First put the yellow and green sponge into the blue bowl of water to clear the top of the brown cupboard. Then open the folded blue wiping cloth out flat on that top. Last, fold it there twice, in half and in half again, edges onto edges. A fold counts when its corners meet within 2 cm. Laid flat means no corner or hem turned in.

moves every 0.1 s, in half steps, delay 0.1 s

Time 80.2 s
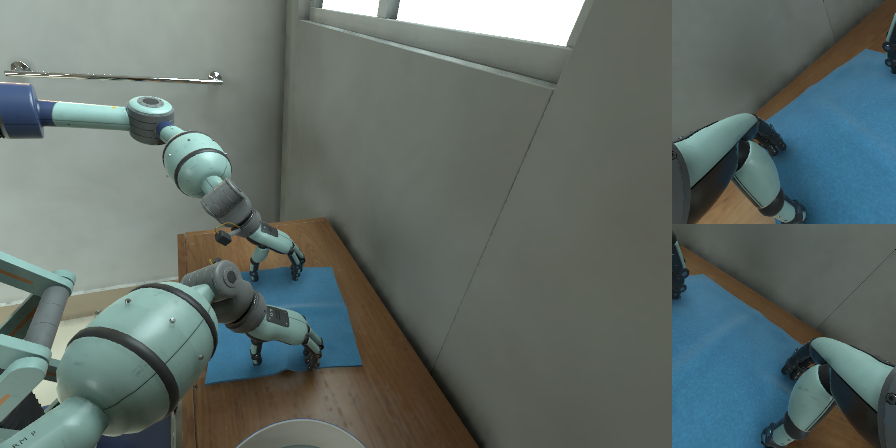C533 R494635343500600500597500523072t515503624i521590625m504590625r488591622e442576258 L485633395501600500403501477073t515498624i521409625m504409625r487410622e399568446

Rt500505500i500495500m500495500r500496500 Lt500494500i500505500m500505500r500505500
Rt500505500i500495500m500495500r500496500 Lt500494500i500505500m500505500r500505500
Rt500505500i500495500m500495500r500496500 Li500506500m500505500r500505500
Rt500505500i500495500m500495500r500496500 Lt500494500m500505500r500505500
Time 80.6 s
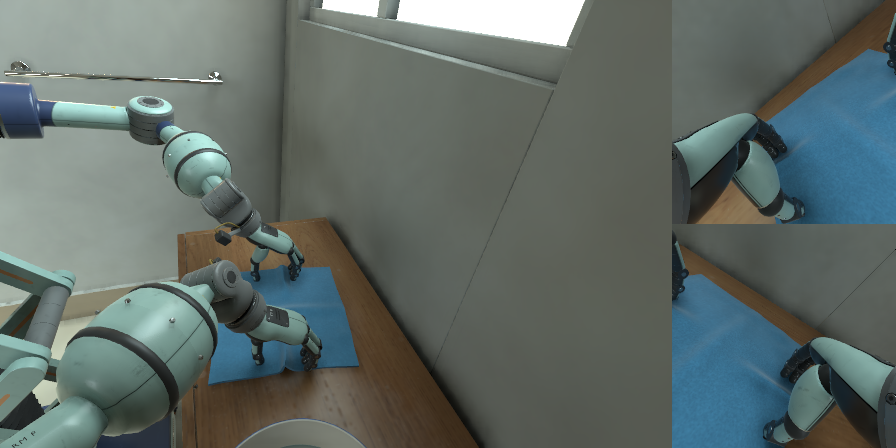C533 R494635343500600500597500523062t515508624i521584625m504584625r488586622e442576258 L484633395501600500403501477064t515493624i521414625m504414625r488416622e399568446

Rt500505500i500495500m500495500r500495500 Li500506500m500505500r500505500
Rt500505500i500495500m500495500r500495500 Lt500494500i500505500m500505500r500505500
Ri500495500m500495500r500495500 Li500505500m500505500r500505500
Rt500504500i500495500m500495500r500495500 Lt500495500i500505500m500504500r500505500
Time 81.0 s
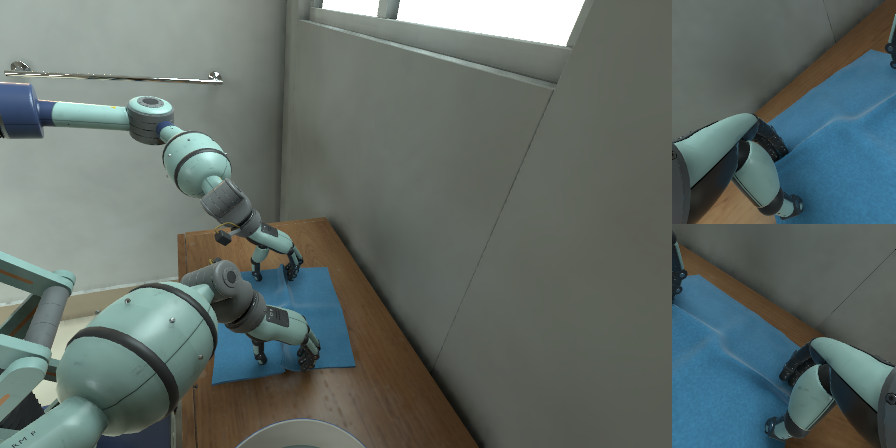C533 R494635343500600500597500523051t515513624i521578625m504579625r488580622e442576258 L484633395501600500403501477054t514489624i521419625m504419625r488422622e399568446

Rt500504500i500495500m500495500r500494500 Lt501495500i500505500m500504500r500505500
Rt500505500i500495500m500495500r500494500 Li500505500m500504500r500505500
Rt500505500i500495500m500495500r500494499 Lt500495500i500505500m500504500r500505500
Rt500505500i500495500m500495500r500494499 Lt500495500i500505500m500504500r500505500
